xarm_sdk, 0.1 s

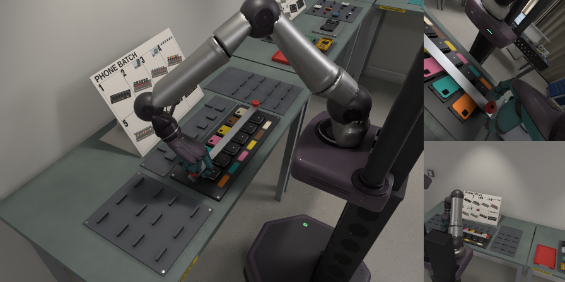R 384 295 50, 0 1 -100, -97 -22 0, 50, tips 15 15 124, 24 79 125, 7 79 126, -10 40 65, -21 39 60. Camera 5 819 737, 39 -64 -67, -85 -52 0
arm.set_servo_cartesian([384.0, 295.5, 49.7, 180.0, 0.8, -77.1])
arm.set_gripper_position(440)
arm.move_thumb(15.3, 14.6, 124.4)
arm.move_index(23.9, 79.3, 125.3)
arm.move_middle(6.6, 79.3, 125.6)
arm.move_ring(-10.0, 39.9, 65.5)
arm.move_little(-21.5, 38.7, 59.6)

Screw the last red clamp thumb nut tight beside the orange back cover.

arm.set_servo_cartesian([384.1, 295.9, 46.8, 180.0, 0.2, -58.1])
arm.set_gripper_position(348)
arm.move_thumb(15.3, 19.4, 124.4)
arm.move_index(23.8, 74.4, 125.3)
arm.move_middle(6.6, 73.5, 125.6)
arm.move_ring(-10.0, 39.9, 65.6)
arm.move_little(-21.3, 38.7, 59.6)
